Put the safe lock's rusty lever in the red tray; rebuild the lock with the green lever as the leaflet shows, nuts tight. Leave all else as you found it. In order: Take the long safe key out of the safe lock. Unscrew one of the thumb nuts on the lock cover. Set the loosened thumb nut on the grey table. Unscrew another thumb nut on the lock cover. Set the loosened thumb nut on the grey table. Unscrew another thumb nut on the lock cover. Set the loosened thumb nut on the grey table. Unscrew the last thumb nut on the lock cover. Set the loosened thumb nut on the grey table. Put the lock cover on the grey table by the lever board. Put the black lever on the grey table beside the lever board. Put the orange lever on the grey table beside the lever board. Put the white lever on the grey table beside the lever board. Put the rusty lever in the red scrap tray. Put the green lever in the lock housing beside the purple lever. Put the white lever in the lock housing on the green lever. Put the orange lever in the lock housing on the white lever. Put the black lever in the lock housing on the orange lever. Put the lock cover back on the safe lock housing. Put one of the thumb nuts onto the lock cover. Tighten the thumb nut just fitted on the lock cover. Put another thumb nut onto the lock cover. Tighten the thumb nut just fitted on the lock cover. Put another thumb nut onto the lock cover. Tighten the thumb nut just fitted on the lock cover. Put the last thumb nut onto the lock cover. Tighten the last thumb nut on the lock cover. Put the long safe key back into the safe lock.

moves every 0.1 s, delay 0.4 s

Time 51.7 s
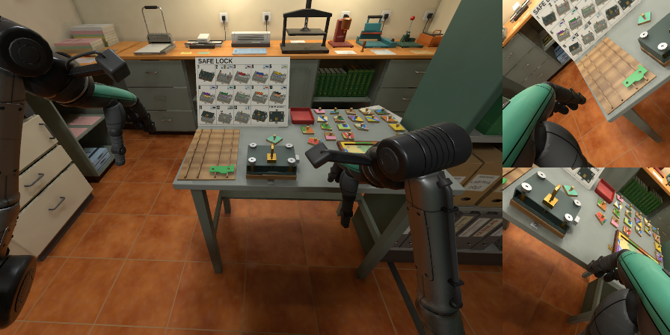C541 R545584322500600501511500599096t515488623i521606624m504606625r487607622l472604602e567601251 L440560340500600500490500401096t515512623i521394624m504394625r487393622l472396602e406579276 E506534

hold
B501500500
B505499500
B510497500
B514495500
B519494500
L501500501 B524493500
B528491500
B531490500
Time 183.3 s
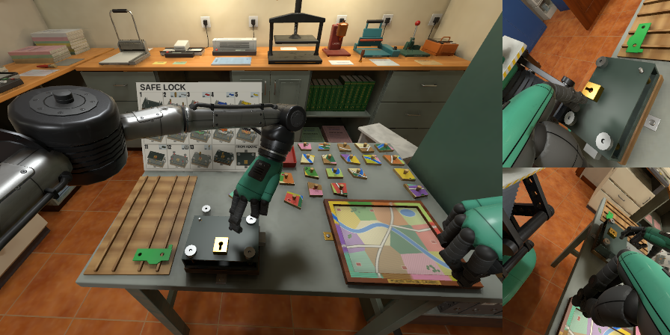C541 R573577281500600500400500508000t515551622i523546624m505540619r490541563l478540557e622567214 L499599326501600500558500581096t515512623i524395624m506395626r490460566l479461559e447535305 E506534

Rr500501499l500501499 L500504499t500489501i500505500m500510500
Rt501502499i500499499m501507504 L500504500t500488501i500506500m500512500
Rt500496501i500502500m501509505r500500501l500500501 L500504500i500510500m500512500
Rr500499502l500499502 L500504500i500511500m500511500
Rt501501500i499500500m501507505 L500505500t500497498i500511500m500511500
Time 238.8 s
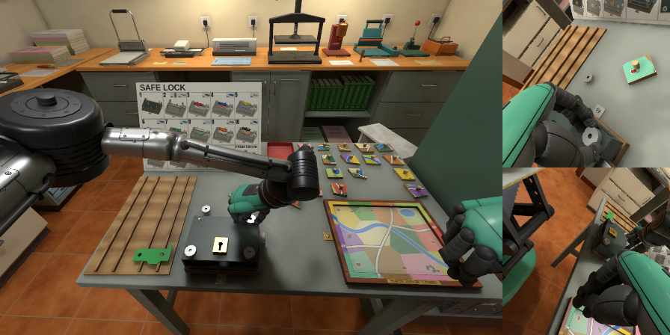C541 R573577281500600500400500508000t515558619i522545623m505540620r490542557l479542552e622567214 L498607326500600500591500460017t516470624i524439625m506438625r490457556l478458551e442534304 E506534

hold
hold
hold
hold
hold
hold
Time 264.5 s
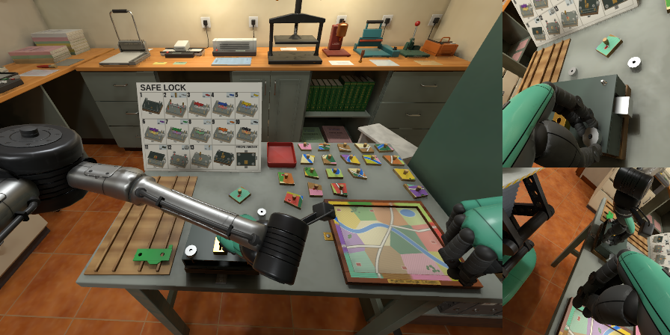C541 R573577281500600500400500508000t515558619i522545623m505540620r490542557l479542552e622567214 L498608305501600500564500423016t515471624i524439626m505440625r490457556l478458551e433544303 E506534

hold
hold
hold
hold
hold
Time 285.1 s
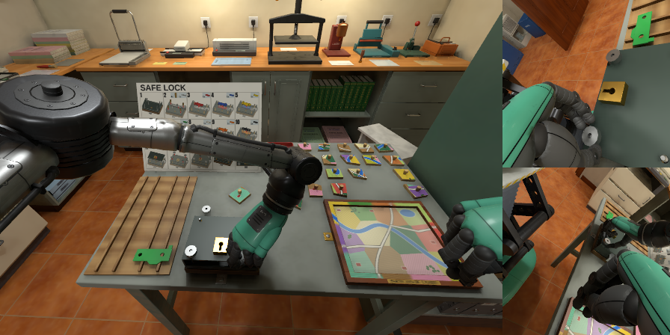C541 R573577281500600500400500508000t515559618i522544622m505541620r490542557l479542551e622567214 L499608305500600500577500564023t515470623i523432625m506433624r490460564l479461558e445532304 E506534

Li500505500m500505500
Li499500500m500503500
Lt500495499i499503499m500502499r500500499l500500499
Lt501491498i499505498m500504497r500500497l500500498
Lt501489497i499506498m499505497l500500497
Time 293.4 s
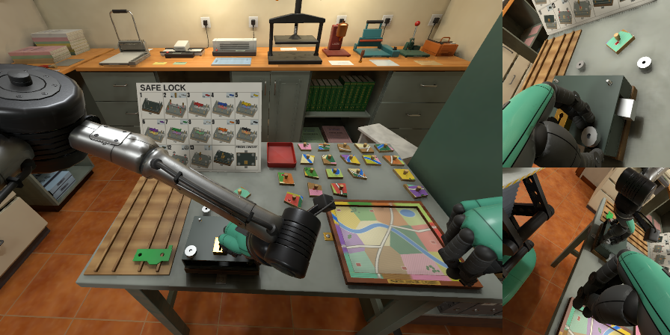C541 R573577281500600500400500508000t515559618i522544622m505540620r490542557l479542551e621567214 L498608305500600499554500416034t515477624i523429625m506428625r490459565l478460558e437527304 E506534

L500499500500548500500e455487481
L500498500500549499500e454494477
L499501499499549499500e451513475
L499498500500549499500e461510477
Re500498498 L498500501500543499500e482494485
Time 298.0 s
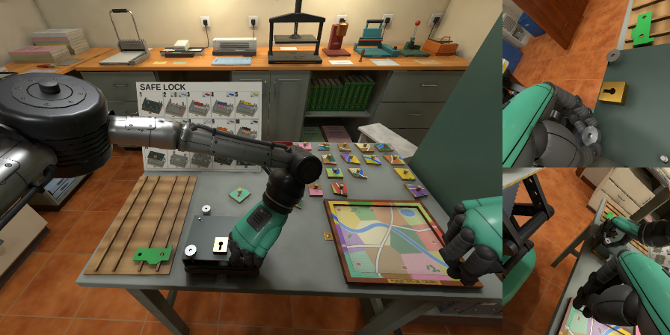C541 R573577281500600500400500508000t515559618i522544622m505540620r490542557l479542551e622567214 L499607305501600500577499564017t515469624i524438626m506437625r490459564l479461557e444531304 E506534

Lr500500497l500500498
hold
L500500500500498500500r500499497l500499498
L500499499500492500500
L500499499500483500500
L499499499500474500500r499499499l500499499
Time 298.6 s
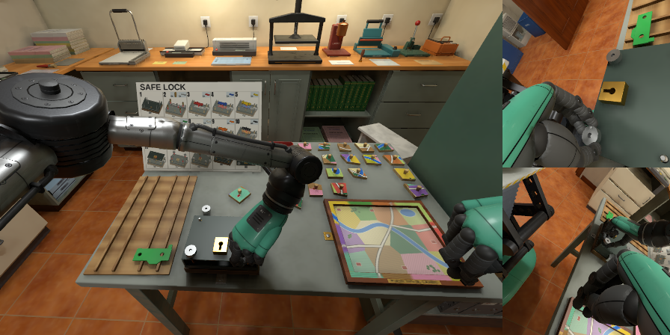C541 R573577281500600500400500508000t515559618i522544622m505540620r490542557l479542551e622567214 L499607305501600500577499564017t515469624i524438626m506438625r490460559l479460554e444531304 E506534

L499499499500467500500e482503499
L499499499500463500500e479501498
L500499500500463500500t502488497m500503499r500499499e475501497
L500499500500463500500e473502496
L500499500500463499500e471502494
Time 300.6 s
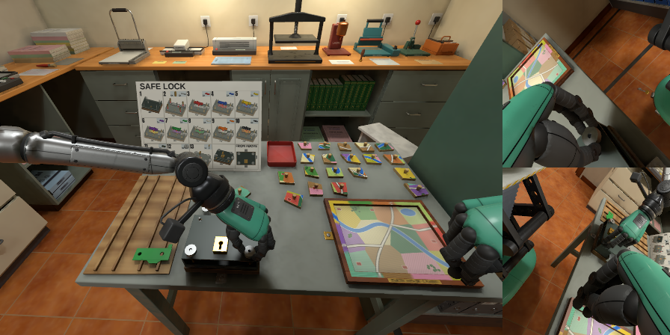C541 R573576281500600500400500508000t515559618i522544622m505540620r490542557l479542551e622567214 L498607306499600500401499513016t515469624i524438626m506438625r490457556l478459551e401524289 E506534

L500500500500466500500e495520499
L500500500500463500500e501520504
L500500500501462500500e508517508
L501500500501462500500e516514513
L501500500500462500500e523512518
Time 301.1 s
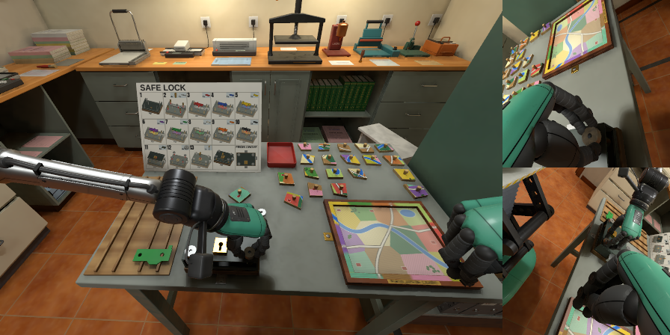C541 R573577281500600500400500508000t515559618i522544622m505540620r490542557l479542551e622567214 L498607306500600499409499458016t515469624i524438626m506438625r490457556l478459551e397529286 E506534

L500500500500462501500e529512520
L500500500500463501500e533512521
L500500500500463501500e536511520
L500500500500462501500e539508519
L500500500500462502500e540507515
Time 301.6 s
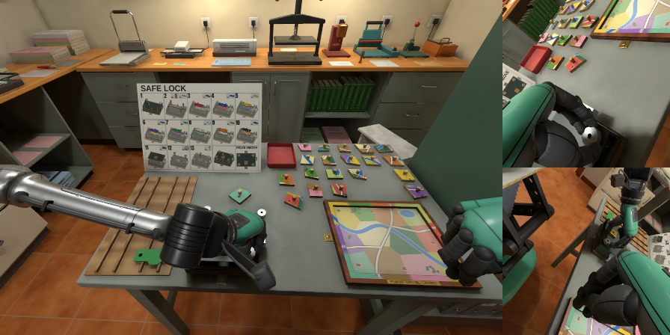C541 R573577281500600500400500508000t515559618i522544622m505540620r490542557l479542551e622567214 L498607306501600500456500410016t515469624i524438626m506438625r490457556l478459551e406536293 E506534

L500500500500462502500e538508512
L500501500499462501500e538500511
L500501500499463501500e537489510
L500500500499465502500e534484507
L500498500499471502500e527485504
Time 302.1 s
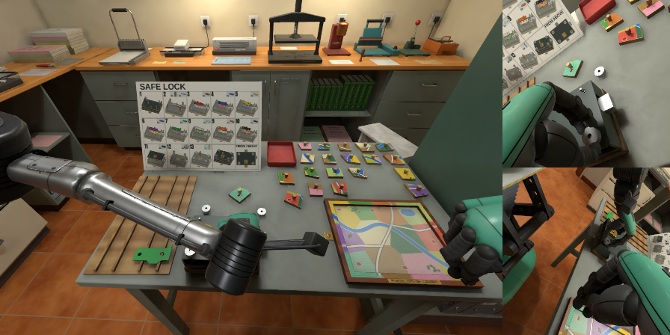C541 R573577281500600500400500508000t515559618i522544622m505540620r490542557l479542551e622567214 L498607305501600500521500402016t515469624i524438626m506438625r490457556l478459551e424541301 E506534

L500497499499479501500e518489502
L500498500500489501500e510494501
hold
hold
hold
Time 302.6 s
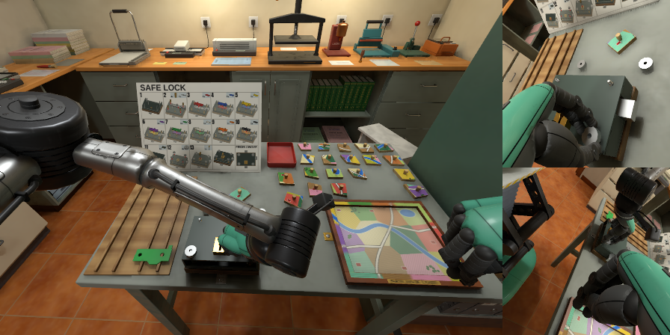C541 R573577281500600500400500508000t515559618i522544622m505540620r490542557l479542551e622567214 L498607305501600500572499431016t515469624i524438626m506438625r490457556l478459551e438534304 E506534

hold
hold
hold
Lt501488496m501503499
hold
hold
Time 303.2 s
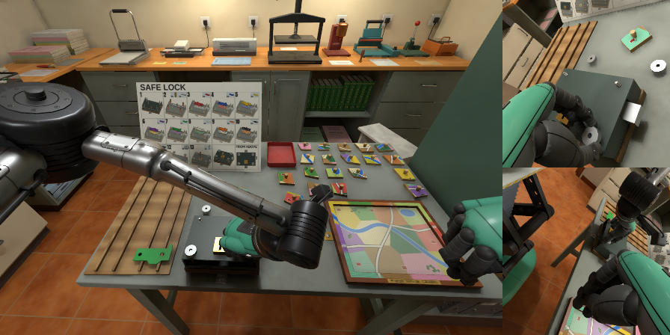C541 R573577281500600500400500508000t515559618i522544622m505540620r490542557l479542551e622567214 L498606305500600500576500435016t516469624i524438626m506438625r490457556l478459551e439533304 E506534

hold
hold
hold
L500497500e500495500
L500495500e501491500
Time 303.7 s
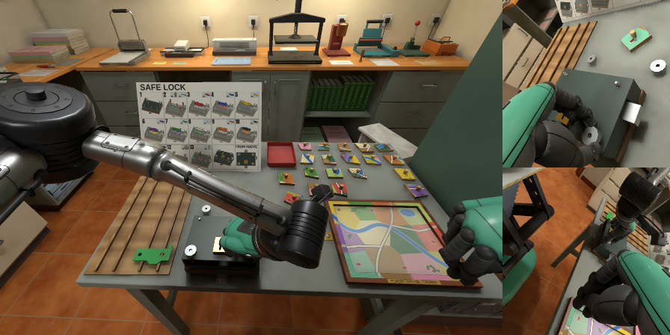C541 R573577281500600500400500508000t515559618i522544622m505540620r490542557l479542551e622567214 L498606305500600500576500435016t515469624i524438626m506437625r490457556l478459551e439533304 E506534

L500494499e500492500
L500494500e499495499
L500493500500502500500e497495499
L500494500500504500500
L499494499500506500500
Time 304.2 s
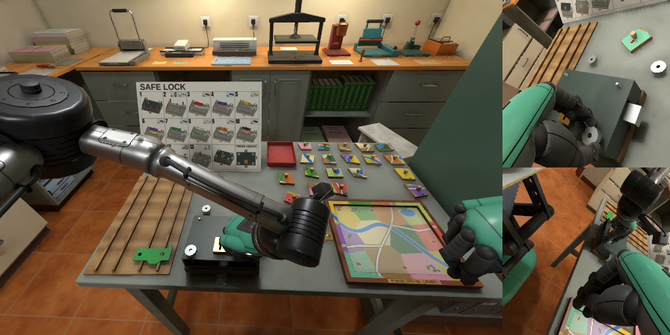C541 R573576281500600500400500508000t515559618i522544622m505540620r490542557l479542551e622567214 L498605305500600500576500435016t515469624i524438626m506437625r490457556l478459551e440531304 E506534

L500492500500507500500
L503494501500509500500
L506497502500511500500
L509499502500514500500
L511500502500516500500
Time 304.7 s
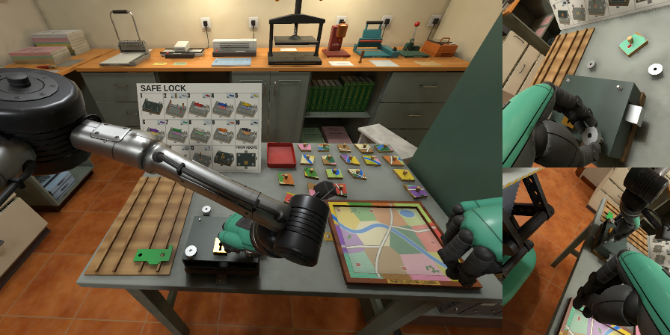C541 R573577281500600500400500508000t515559618i522544622m505540620r490542557l479542551e622567214 L498602305500600500571500429016t515469624i524438626m506437625r490457556l478459551e438529304 E506534

L513501502500518500500
L513501503500519500500
L514500503500519500500e500493499
L513500503500519499500e498492499
L513500502500519499500
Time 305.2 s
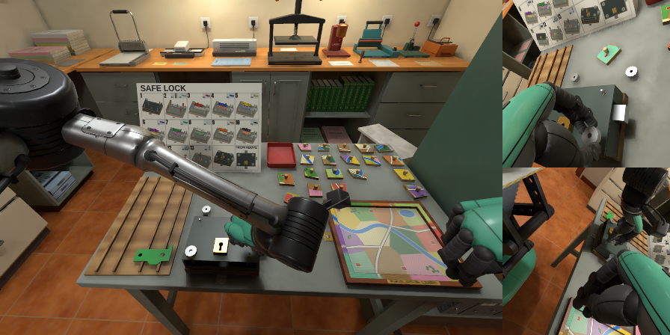C541 R573577281500600500400500508000t515559618i522544622m505540620r490542557l479542551e622567214 L503602306500600500550500413016t515469624i524438626m506437625r490457556l478459551e438527304 E506534

L513500502500518500500
L513498504500518500500
L513500503500519500500
L513500502500519499500
L513500502500519499500e496495498
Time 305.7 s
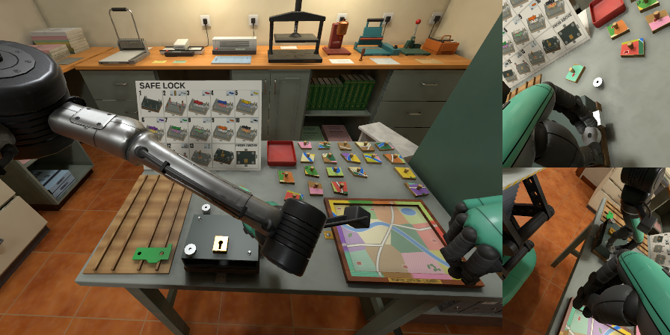C541 R573576280500600500400500508000t515559618i522544622m505540620r490542557l479542551e622567214 L510600308500600500517500402016t515469624i524438626m506437625r490457556l478459551e437523303 E506534

L513500503500518499500
L514499504500518499500
L514500503500519500500
L513500502500519500500
L511501502500517499500
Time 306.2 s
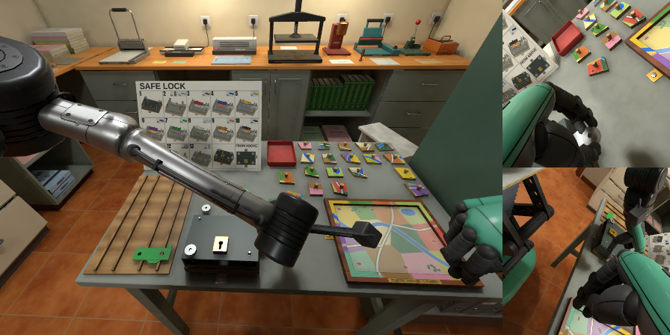C541 R573576281500600500400500508000t515559618i522544622m505540620r490542557l479542551e622567214 L517601310500600500483500401016t515469624i524438626m506437625r490457556l478459551e435522302 E506534

L508503502500515499500e496499499
L504506501500514499500
L502508500500513500500
L500509500500512500500
L500509500500512499500t503489497i498509497m500503499
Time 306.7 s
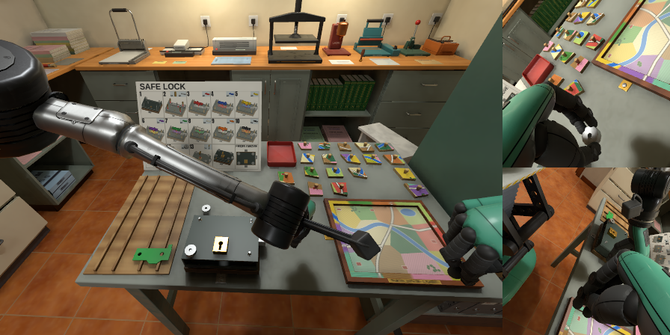C541 R573576281500600500400500508000t515559618i522544622m505540620r490542557l479542551e622567214 L524602311500600500453499412016t515469624i524438626m506437625r490457556l478459551e433522302 E506534

L500508500500512499500
L500508500500512500500
L500509500500513500500e497499499
L500509499500513500500
L500508500500512500500
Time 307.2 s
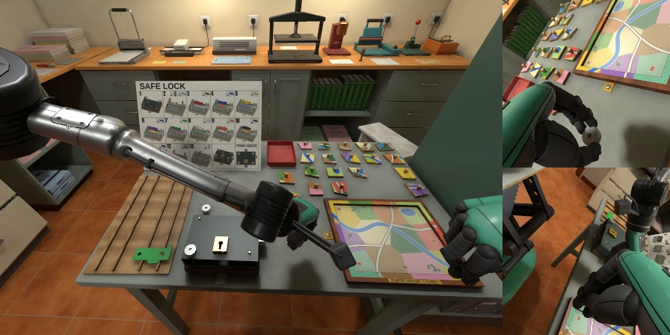C541 R573576280500600500400500508000t515559618i522544622m505540620r490542557l479542551e622567214 L524606311500600500434500425017t516469624i524438626m506437625r490457556l478459551e430523302 E506534

L500508500500512499500
L499508500500512499500
L500509500500512500500
L500509501500512500500t500489497
L500508500500512500500
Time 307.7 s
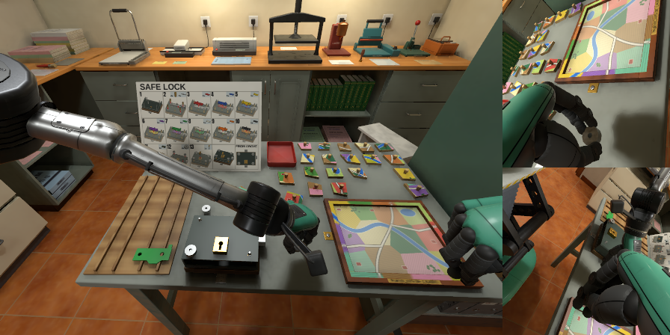C541 R573576281500600500400500508000t515559618i522544622m505540620r490542557l479542551e622567214 L524612311500600500418500443017t516469624i523438626m506438625r490457556l478459551e429524302 E506534

L500508500500511500500e508492500
L500507500500509500500e509492500
L500506500500505500500e505499501
L500507499500502500500
L500507499
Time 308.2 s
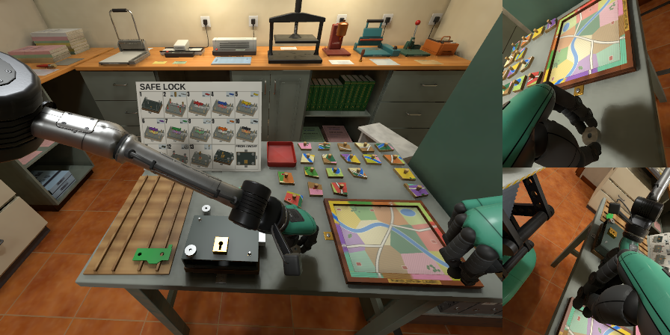C541 R573577281500600500400500508000t515559618i522544622m505540620r490542557l479542551e622567214 L524617312500600500408500462017t515469624i523438626m506437625r490457556l478459551e431523302 E506534

L500505500
L499508499
L500507499
L500504500
hold
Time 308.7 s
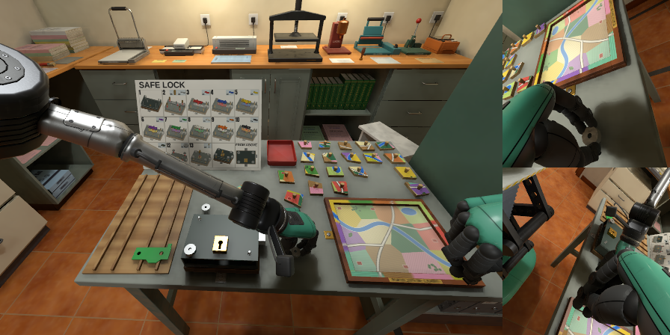C541 R573575280500600500400500508000t515559618i522544622m505540620r490542557l479542551e622567214 L524619311500600500406500466017t515469624i523438626m506437625r490457556l478459551e432523302 E506534

hold
hold
hold
hold
hold
hold
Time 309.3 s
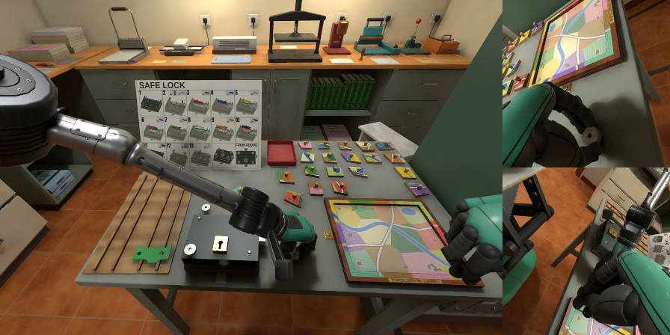C541 R573576280500600500400500508000t515559618i522544622m505540620r490542557l479542551e622567214 L524621311500600500406500466017t515469624i523438626m506437625r490457556l478459551e431525302 E506534

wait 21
Lt503489497
hold
hold
hold
hold
hold
hold
Lt500494499i499504499m500501500
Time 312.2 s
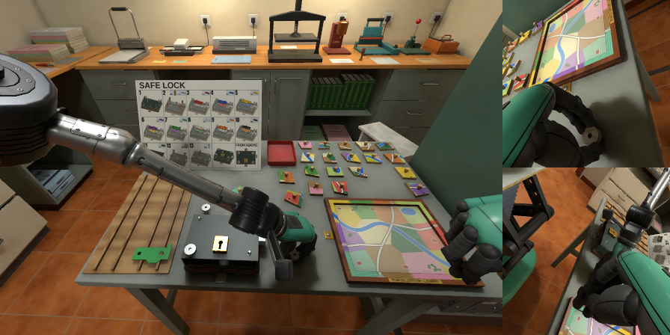C541 R573576280500600500400500508000t515559618i522544622m505540620r490542557l479542551e622567214 L524621311500600500406500466017t516469624i523438626m506438625r490457556l478459551e431525302 E506534

Lt499500500i500501500m500501500
Lt500501500i500499500m500499500
Lt501501500i500498500m500498500
Lt501502500i500498500m500497500
Lt500502500i500497500m500497500
Lt499507500i500491500m500493500r500500503l500501502
Li500492500r500501504l500502505
Lm500495500r500502507
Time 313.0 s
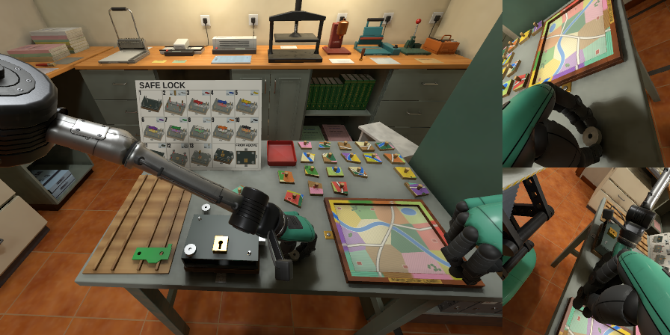C541 R573576280500600500400500508000t515559618i522544622m505540620r490542557l479542551e622567214 L524621311500600500406500466021t516472625i524436626m506436625r490457556l478459551e431525302 E506534

hold
Lr500499503l501500502
Li500501499r500500502
Lr500500502l501500502
Ll500500502
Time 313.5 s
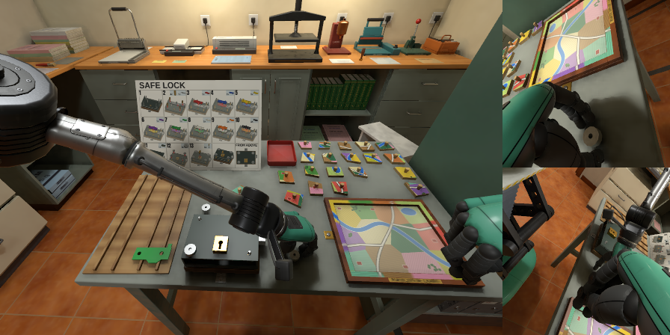C541 R573576280500600500400500508000t515559618i522544622m505540620r490542557l479542551e622567214 L524621311500600500406500466036t515478625i524427626m506428625r490459562l478461556e432525302 E506534

Lr500501501
Ll500500501
hold
Re500497498 Le500499499
R499495501e498496500 L500495500e494504498
R498487500e496493503 L500486500e486508495
R498479499e496488503 L499479500e482509492
R499474499e497483503 L499474500e483507490
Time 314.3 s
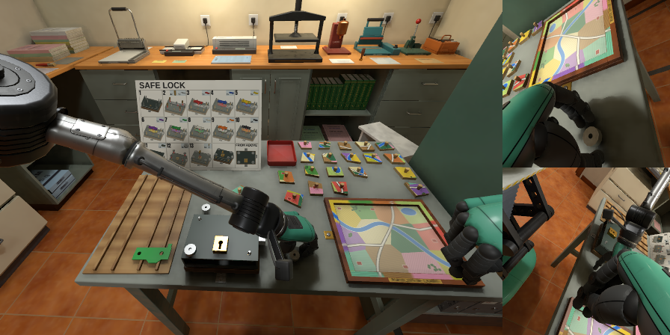C541 R573576280500600500400500508000t515559618i522544622m505540620r490542557l479542551e622566214 L524621311500600500406500466036t515479625i524428625m506427625r490460566l479461559e432525302 E506534

R500471500e498479503 L500471500e484506489
R500474500e498478502 L500474500e488505489
R500477501e498479500 L500478500e490504489
R500481500e497481499 L500482500e492507488
R500486500e496483497 L500486500e494511487
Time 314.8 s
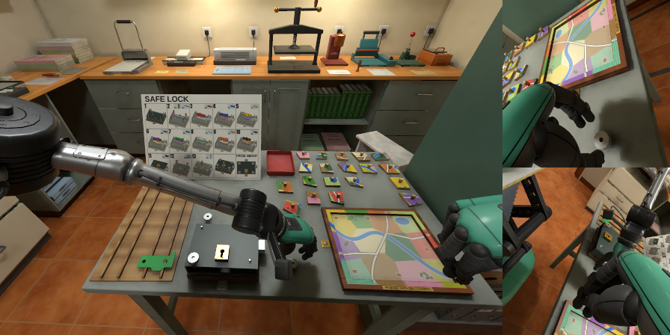C539 R573576284500600500400500508000t515559618i522544622m505540620r490542557l479542551e621569220 L525622315500600500406500466036t515479625i524428625m506427625r490460566l479461559e424539302 E506534

R500494501e497491498 Le495518488
hold
L499502500
hold
L500499501
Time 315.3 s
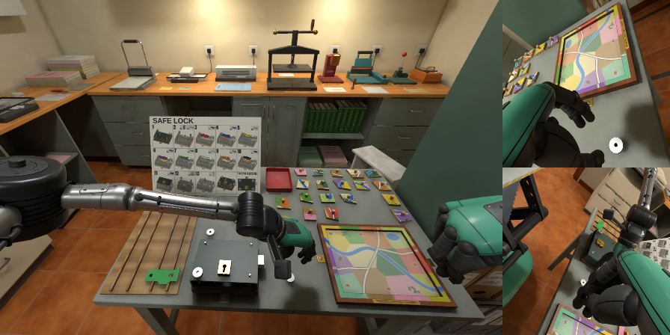C537 R573579289500600500400500508000t515559618i522544622m505540620r490542557l479542551e620573224 L525625319500600500406500466036t515479625i524428625m506427625r490460566l479461559e421557300 E506534

hold
hold
hold
hold
hold
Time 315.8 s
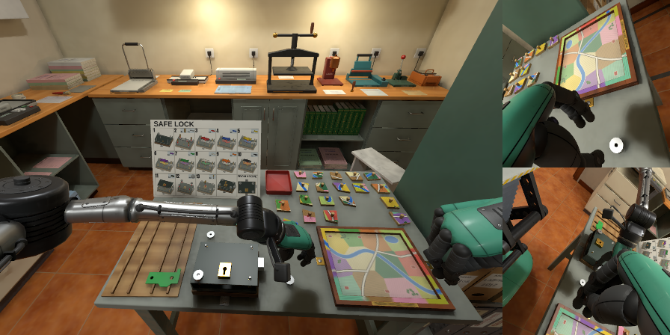C537 R573580289500600499400500508000t515559618i522544622m505540620r490542557l479542551e620574224 L525625319500600500406500466036t515479625i524428625m506427625r490460566l479461559e420558300 E506534

hold
R500499499
hold
hold
hold
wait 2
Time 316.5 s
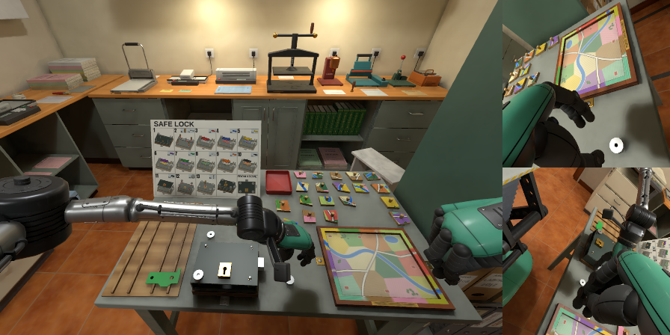C537 R573579289500600500400500508000t515559618i522544622m505540620r490542557l479542551e620574224 L525625319500600500406500466036t515479625i524428625m506427625r490460566l479461559e420558300 E506534

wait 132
L498499500500503500500
L495499500500507500500
L491498500500511500500
L489498499500514500500
L488497499500516500500
L487497499499518500500
L487497499499519500500
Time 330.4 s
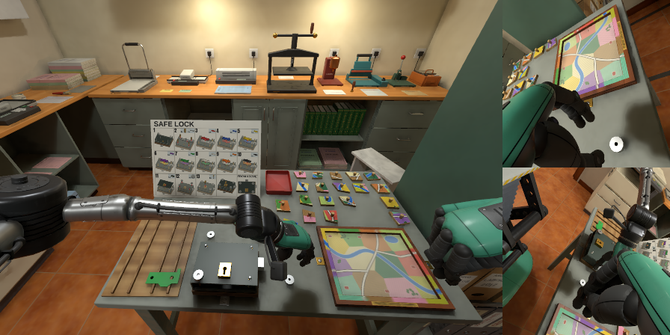C537 R573579289500600500400500508000t515559618i522544622m505540620r490542557l479542551e620574224 L524625319500600500404500473036t515479625i524428625m506427625r490460566l479461559e419557300 E506534

L486497500500519500500t500498500m500501500
L486497499500519500500t500499500
L486497498500519500500
L487498498500519500500
L487497499500519500500
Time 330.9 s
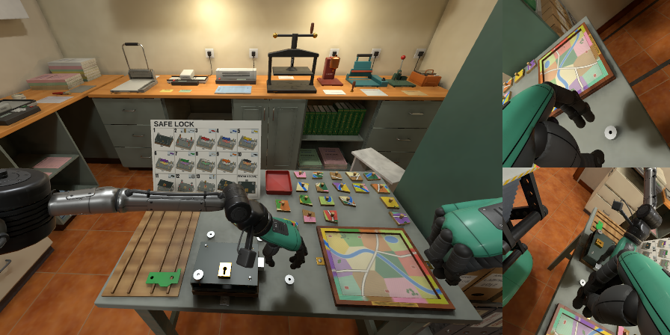C537 R573579289500600500400500508000t515559618i522544622m505540620r490542557l479542551e620574224 L517623319500600500400500504036t515479625i524428625m506427625r490460566l479461559e415555299 E506534

L486497499500519500500
L485497499500519500500
L486498499500519500500
L487498499500519501500e505497503
L487499499500519501500e506497504
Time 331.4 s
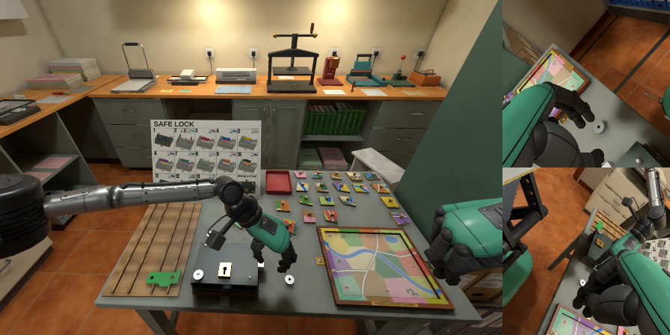C537 R573579289500600500400500508000t515559618i522544622m505540620r490542557l479542551e620574224 L510622318500600500407500537035t515478625i524428625m506428625r490460566l479461559e414556297 E506534

L487500499500519501500e506498503
L487502498499519501500e506500503
L486501499499519500500
L485502499500518500500
L485500499500518500500
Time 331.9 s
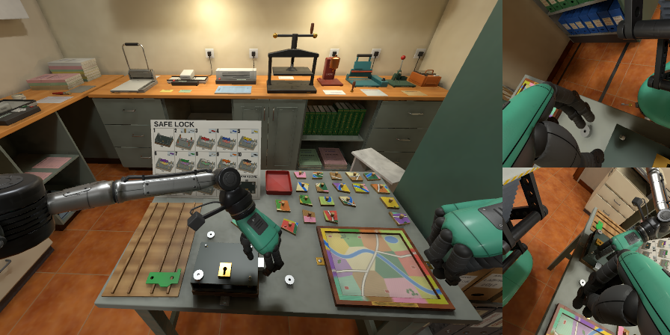C537 R573579289500600500400500508000t515559618i522544622m505540620r490542557l479542551e620574224 L503621318500600501426500567035t515478625i524428625m506428625r490460566l479461559e416556298 E506534

L486500499500519501500
L487500499500519501500
L487500499500519501500
L486499499500519500500
L486499499500519500500e503494503
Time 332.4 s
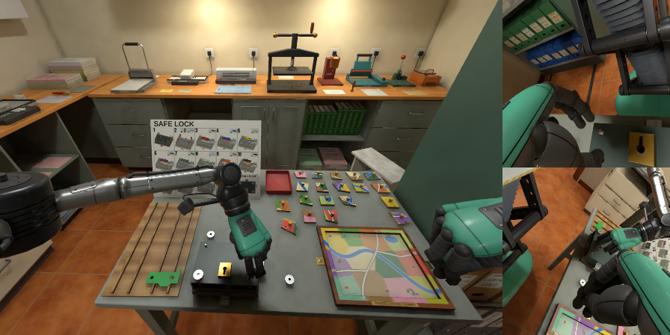C537 R573579289500600500400500508000t515559618i522544622m505540620r490542557l479542551e620574224 L496622317501600500453500588035t515478625i524428625m506428625r490460566l479461559e418556299 E506534

L486500499500518501500e503494503
L486500499500518501500e503496502
L486500499500519500500e502497501
L487500498500519500500
L487501498500519501500
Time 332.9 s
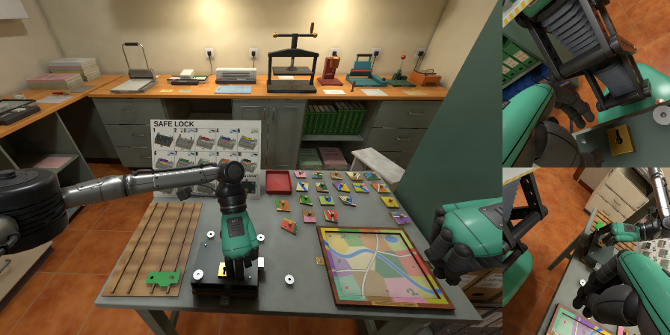C537 R573579289500600500400500508000t515559618i522544622m505540620r490542557l479542551e620574224 L488621316501600500486500599035t515478625i524428625m506428625r490460566l479461559e420554301 E506534

L486500499500519501500
L486500499500519500500
L486500499500518500500
L486500499500518500500
L486500500500519501500
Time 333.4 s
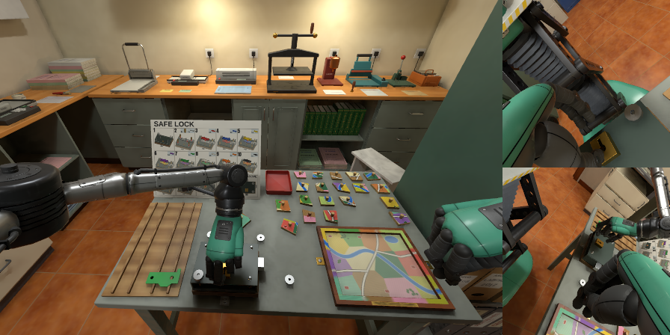C537 R573579289500600500400500508000t515559618i522544622m505540620r490542557l479542551e620574224 L481622315500600500521500598035t515478625i524428625m506428625r490460566l479461559e420553301 E506534

L486501500500519501500e498493501
L487501499500518500500e497492500
L488501498500517500500e497490500
L489500499500515500500e498487501
L491501499500512501500e499490501
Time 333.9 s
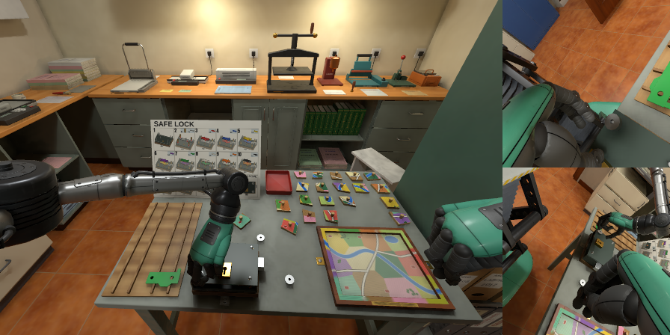C537 R573579289500600500400500508000t515559618i522544622m505540620r490542557l479542551e620574224 L474622315501600500553500585035t515478625i524428625m506428625r490460566l479461559e419551301 E506534

L495501499500509501500
L498502499500507500500
L499503500500505500500
L500503500500505500500
L500504500500505500500
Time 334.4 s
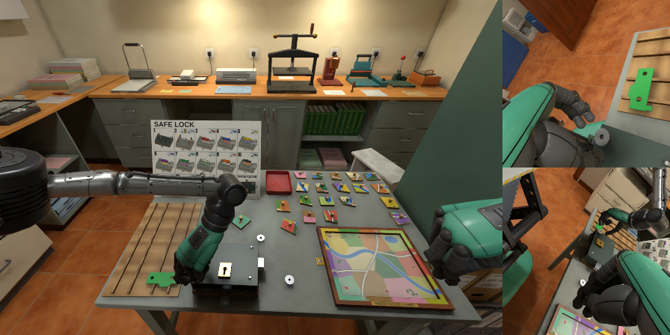C537 R573580289500600500400500508000t515559618i522544622m505540620r490542557l479542551e620574224 L468623314500600500574500568035t515478625i524428625m506428625r490460566l479461559e417547301 E506534

L500504500500505500500
L500503500500505500500
L500503500500505500500
L500504500500505500500
L500504500500505500500
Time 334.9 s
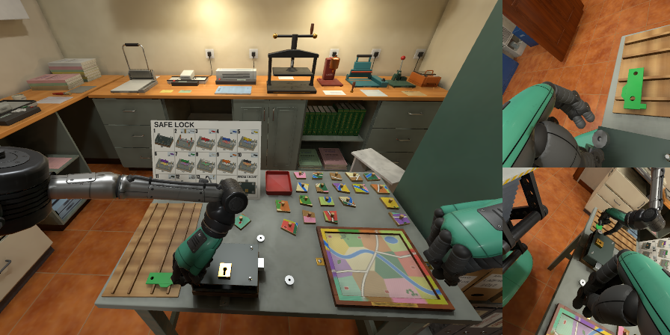C537 R573580289500600500400500508000t515559618i522544622m505540620r490542557l479542551e620574224 L468625314500600500580500560035t515478625i524428625m506428625r490460566l479461559e418548301 E506534

L500503500500505500500
L500503500501504500500
hold
L500500500500501500500
hold
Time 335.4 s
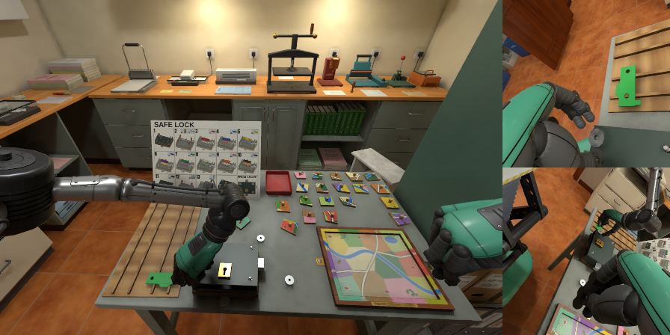C537 R573580289500600500400500508000t515559618i522544622m505540620r490542557l479542551e620574224 L468627314500600500585500552035t515478625i524428625m506428625r490460566l479461559e419548302 E506534

L500500500
hold
hold
hold
hold
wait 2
